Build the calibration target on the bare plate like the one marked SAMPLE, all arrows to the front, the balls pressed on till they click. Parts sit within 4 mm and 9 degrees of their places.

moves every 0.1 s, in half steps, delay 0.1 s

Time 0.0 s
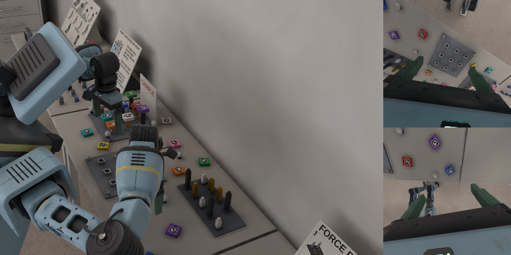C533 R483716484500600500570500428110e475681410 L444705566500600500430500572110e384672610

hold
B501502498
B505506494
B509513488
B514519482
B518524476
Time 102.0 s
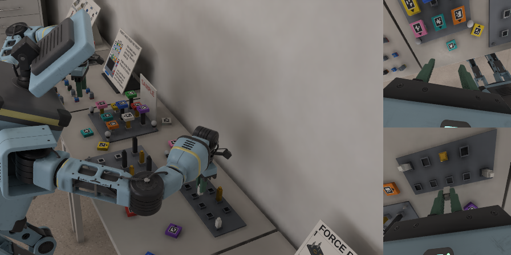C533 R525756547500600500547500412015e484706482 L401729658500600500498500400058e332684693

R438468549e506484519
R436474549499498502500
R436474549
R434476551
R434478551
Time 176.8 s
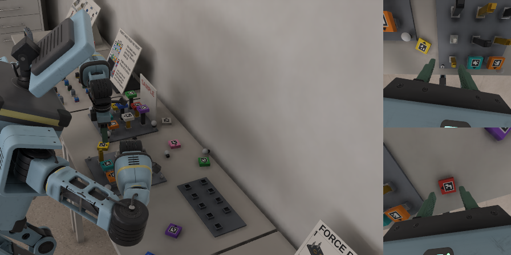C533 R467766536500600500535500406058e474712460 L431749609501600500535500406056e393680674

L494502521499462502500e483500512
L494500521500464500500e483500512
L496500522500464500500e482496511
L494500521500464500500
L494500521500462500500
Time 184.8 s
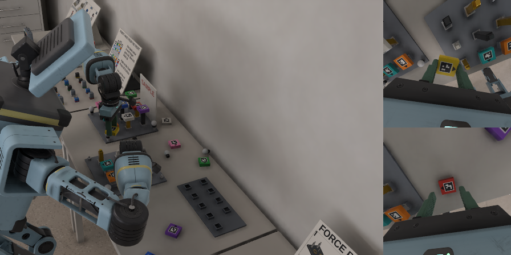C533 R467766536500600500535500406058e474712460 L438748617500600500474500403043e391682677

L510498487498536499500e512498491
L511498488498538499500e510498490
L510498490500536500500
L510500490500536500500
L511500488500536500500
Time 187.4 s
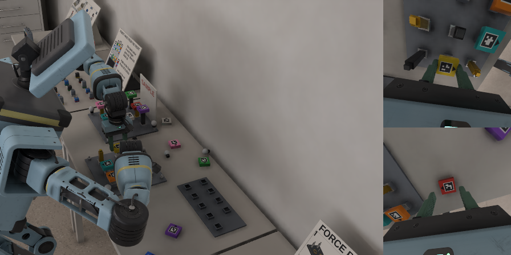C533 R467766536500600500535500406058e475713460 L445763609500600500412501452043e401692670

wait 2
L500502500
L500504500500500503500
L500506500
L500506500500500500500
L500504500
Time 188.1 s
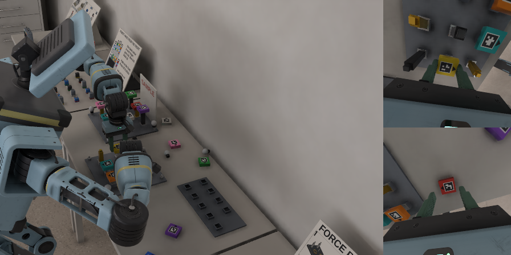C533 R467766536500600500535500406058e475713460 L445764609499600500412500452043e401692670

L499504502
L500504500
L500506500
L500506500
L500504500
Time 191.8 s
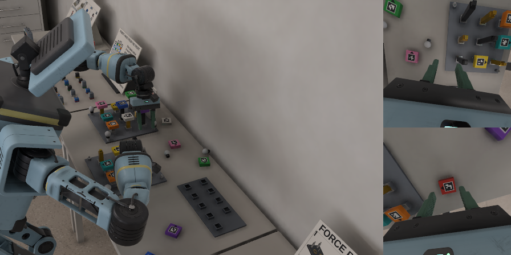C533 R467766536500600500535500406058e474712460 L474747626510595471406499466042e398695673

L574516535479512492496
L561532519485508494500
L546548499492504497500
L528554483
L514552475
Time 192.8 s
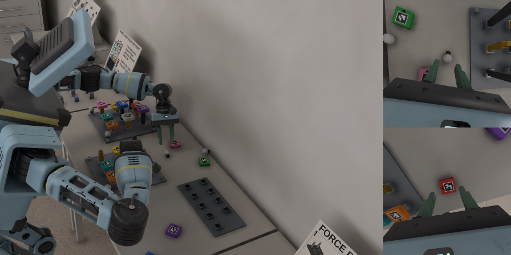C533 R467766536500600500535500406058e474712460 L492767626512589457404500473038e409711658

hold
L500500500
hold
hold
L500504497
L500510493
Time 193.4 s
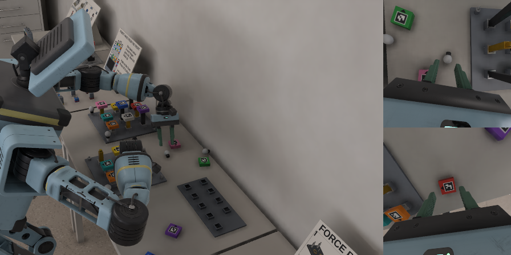C533 R467766536500600500535500406058e474712460 L493767625512589456404500473038e410711658

L502518487502498501500
L505526484
L505530484
L504530485
L503522490
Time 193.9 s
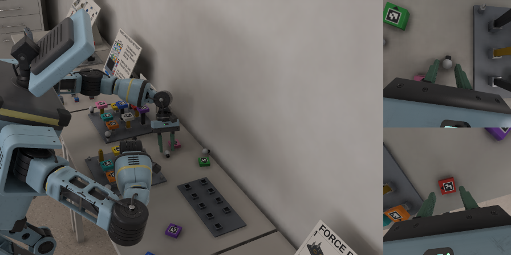C533 R467766536500600500535500406058e474712460 L493774622512589457404500473038e411714655

L502514494
hold
hold
L500500500500498500497
hold
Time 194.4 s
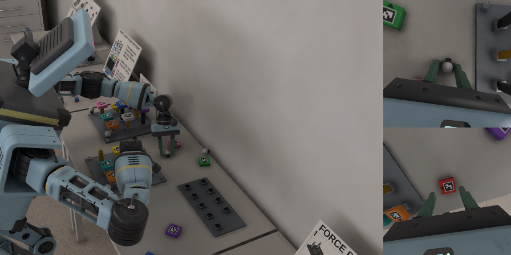C533 R467766536500600500535500406058e474712460 L494776621512589457404500472038e411716654

L500500500500500500497
hold
L500500500500500500497
hold
L500500500500500500497
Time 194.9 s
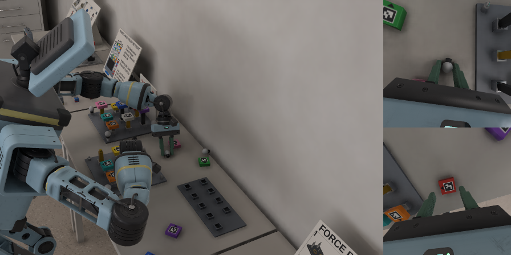C533 R467766536500600500535500406058e474712460 L494776620512589457404500472029e411716654

hold
L500500500500500500497
hold
L500500500500500500497
hold
L500500500500500500497
L500500500500500500497
L500500500500500500497
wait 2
L500496500503500500500
L499492502504500501500
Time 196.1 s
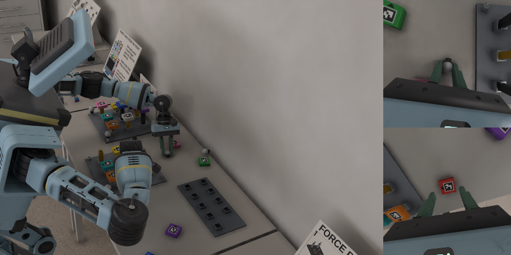C533 R467766536500600500535500406058e474712460 L494776621512590457404500472023e411715654

L498484503506500502500
L496480505510498503500e504472505
L493480510512494504500
L488484516510488503500
L483492522510482503500
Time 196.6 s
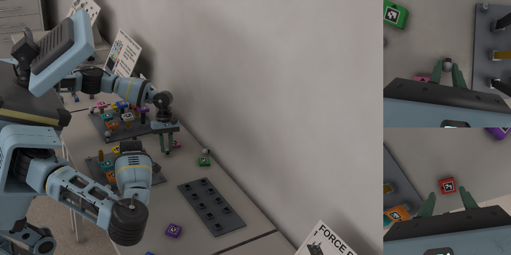C533 R467766536500600500535500406058e474712460 L493772622511593464405500470023e412711655

L481496526512476504500
L476498529512472507500
L473498532514468508500
L474500535513466510500
L472500534513468510500
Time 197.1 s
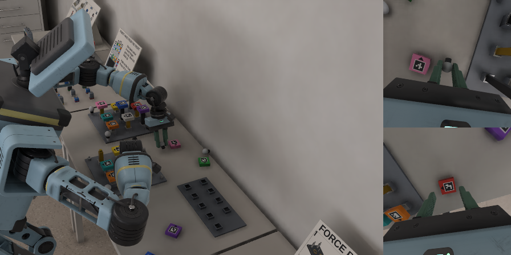C533 R467766536500600500535500406058e474712460 L487771629514597479414501448023e407705663

L472498534513468510500
L470498530513466512500
L468498529512466514500
L465500526510466513500
L463500522509466512500
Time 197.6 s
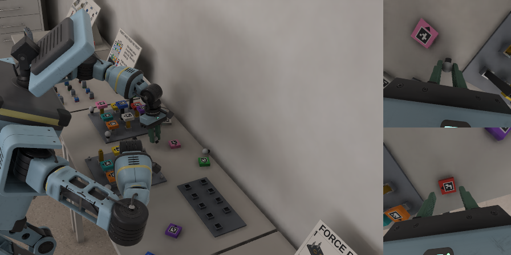C533 R467766536500600500535500406058e474712460 L479771638508600494435500424023e404701667

L461498516508466513500
L463500510506466509500
L465500504502464504500
L467500500499462502500
L468498496499462502500
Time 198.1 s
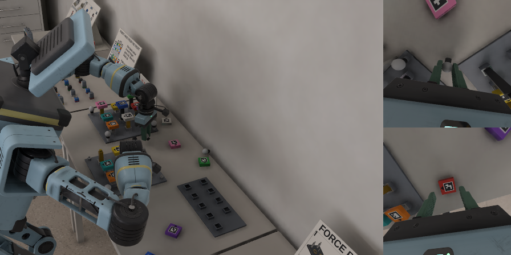C533 R467766536500600500535500406058e474712460 L468771642500600501467501405023e398698672

L468500493500464503500e485486514
L469500492502464501500
L470500490500462500500
L470498487499462502500
L470500487499462502500
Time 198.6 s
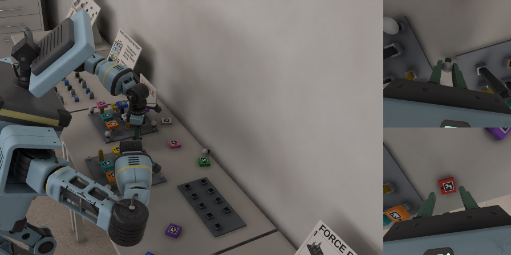C533 R467766536500600500535500406058e475712460 L460770640499600501499501400023e395696675

L471500488499466502500
L482500494500480503500
L494500498
hold
L500500500500500500500
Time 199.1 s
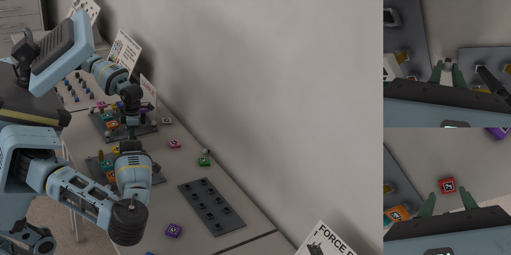C533 R467766536500600500535500406058e475712460 L454770638498600500523501403023e393695677

hold
L498500499500498500500
L488500493500484500500
L476500489500470500500
L470500487499464502500
L470500487499462502500
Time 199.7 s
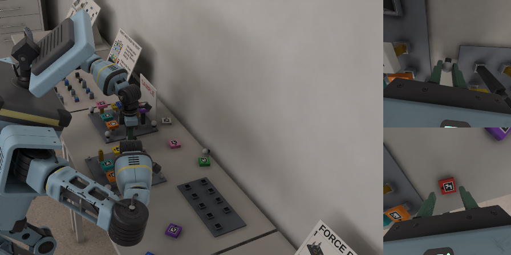C533 R467766536500600500535500406058e475712460 L452770636498600500534501406023e391695678

L470500487499462502500
L468500486499462502500
L468498486499462502500e486492509
L470498487499464502500e487490508
L470498487499464502500
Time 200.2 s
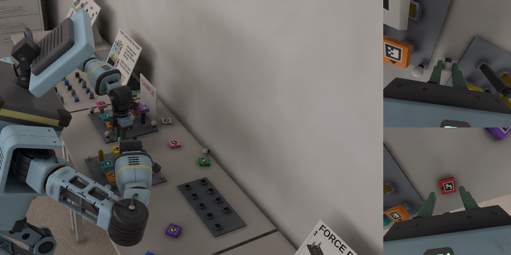C533 R467766536500600500535500406058e475712460 L443770633497600498566500425023e387694681

L471500486499462502500
L472500484499462502500
L472496484497464500500
L467494480491468506500
L461494476483472510500
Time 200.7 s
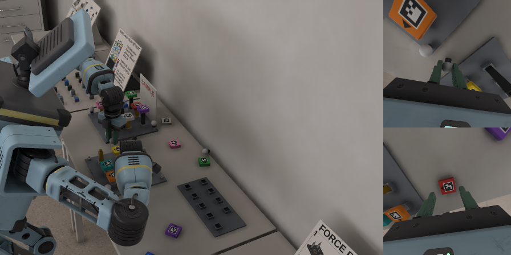C533 R467766536500600500535500406058e474712460 L435770629498600495588500452023e383694683

L460492473477472510500
L460490473474472508500
L462490471475474506500e457508520
L462490471475474506500e457508518
L466488469474474505500e454512518
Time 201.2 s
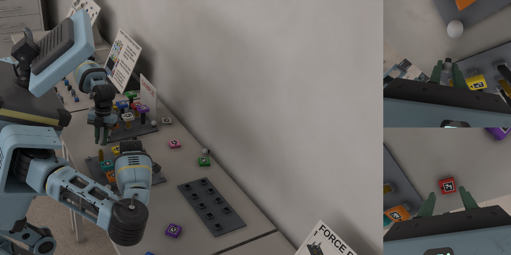C533 R467766536500600500535500406058e474712460 L423767620494596472598500480023e371697689

L470490467472474504500
L475492464470480503500
L483490462469484502500
L490494463470488500500
L497496468473492500500
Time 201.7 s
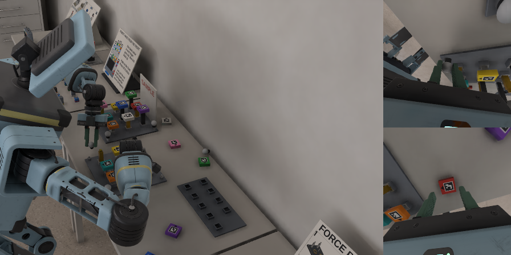C533 R467766536500600500535500406058e475712460 L416765612499586448600500499023e362702692

L500496473474494501500
L501496478477496500500
L500498483483496500500
L501498486487496498500
L500498490491498498500
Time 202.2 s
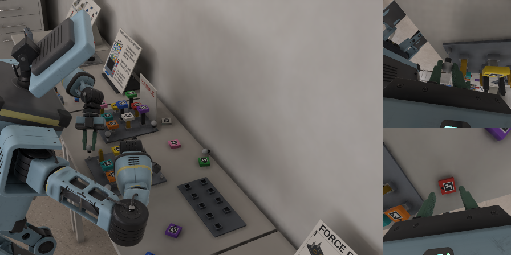C533 R467766536500600500535500406058e475713460 L416764605503572431600501505023e358708693

L499500494496498499500
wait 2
L500500500
hold
L500500500498500499495
L500504500497500500500
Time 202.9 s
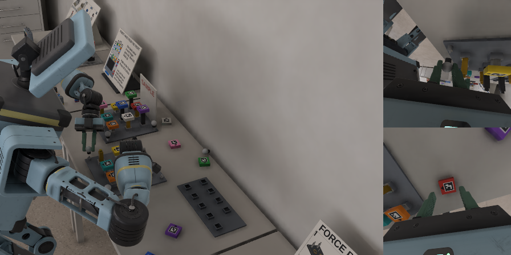C533 R467766536500600500535500406058e475713460 L416764603505569428600500506023e357709693

L500508500
L498510499497502500500
L498510499
L500508500498500499500
L501506498
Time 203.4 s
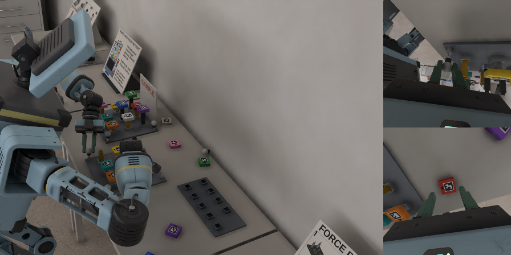C533 R467766536500600500535500406058e475713460 L416766603504567426600500505023e357711692

L500506500
L500506500
L500504500
L500504500
L500504500
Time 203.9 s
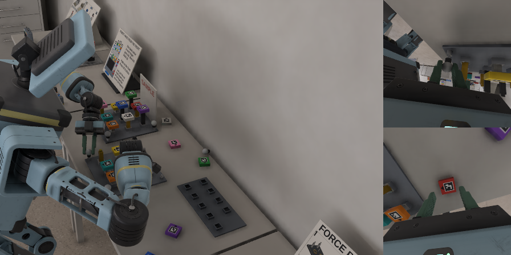C533 R467766536500600500535500406058e475713460 L416767603504567426600500506023e357712692

L500504500
L500504500
L500504500
hold
L500502500
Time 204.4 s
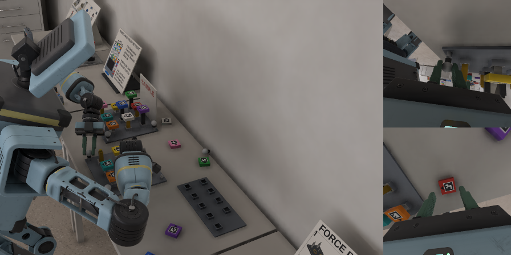C533 R467766536500600500535500406058e475713460 L416768603504567426600500506023e357712692

L500504500
L500504500
L500502500
L500502500
L500504500
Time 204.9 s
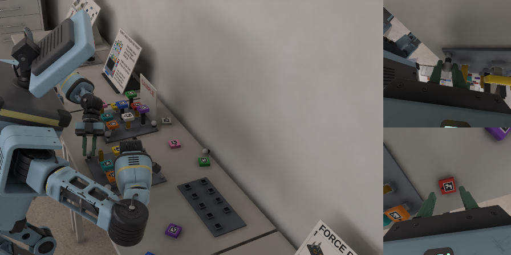C533 R467766536500600500535500406058e475713460 L416769603505567426600500506023e357712692

L500504500
L500504500
L501506498
hold
L500500500
hold
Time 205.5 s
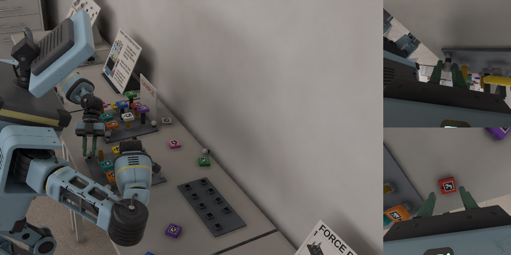C533 R467766536500600500535500406058e475712460 L416769603504567426600500506023e357713692

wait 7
L500498500
hold
L500500500
hold
hold
hold
hold
hold
L500500500500500500515
hold
hold
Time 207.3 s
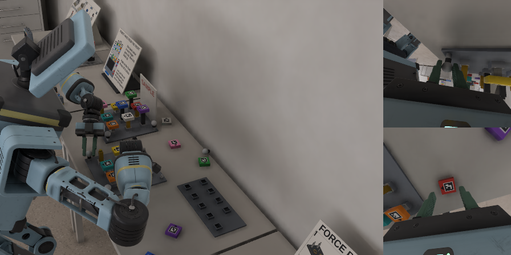C533 R467766536500600500535500406058e475713460 L416769603504567426600500506038e357713692

hold
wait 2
L499494504
L498486509
L498476516
L499468522502500501500
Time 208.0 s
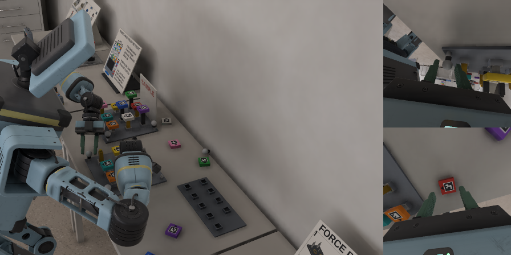C533 R467766536500600500535500406058e475713460 L416767604505567426600499506038e356712692

L502464527509498502500
L507464528519496502503
L508468526526496502500
L509470524532496504500
L511470526535496504500
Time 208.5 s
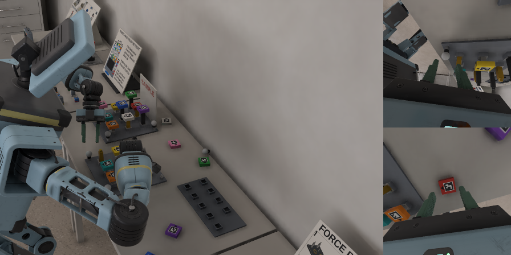C533 R467766536500600500535500406058e475713460 L417758612505578438600500509041e354704694

L512470527535494504503
L514472528535494504500
L518474529534494505503
L526472532534494505500e541450486
L537470538531494506504e543450482
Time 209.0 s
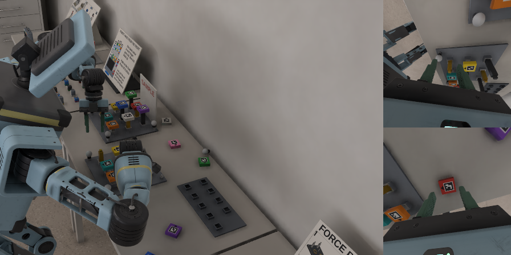C533 R467766536500600500535500406058e475713460 L421750619504594466599500514047e363692692

L552470544528494506500
L566472549525494504504
L570476550522494504500
L566482545520494503500
L555488537518494503500
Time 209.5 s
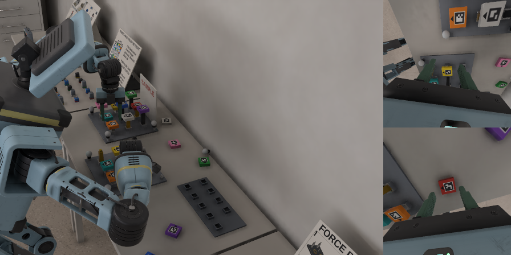C533 R467766536500600500535500406058e475713460 L437742632501599490598501520055e375682686

L541490528513496502500
L527494520509498502500
L518496513506498499506
hold
hold
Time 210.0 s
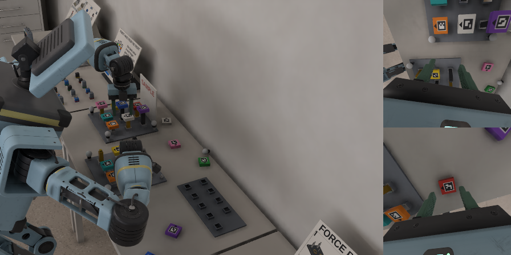C533 R467766536500600500535500406058e475713460 L446740638500600499597500523061e382680682

L500500500500500500497
hold
hold
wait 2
R500506500
R500512500
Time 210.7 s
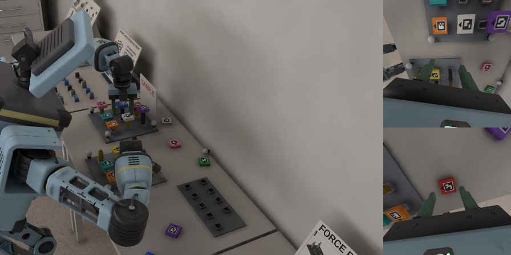C533 R467766536500600500535500406058e475713460 L446740638500600500597500523058e383680681

R500524500
R500532500
R501536498
R501536498
R500526500
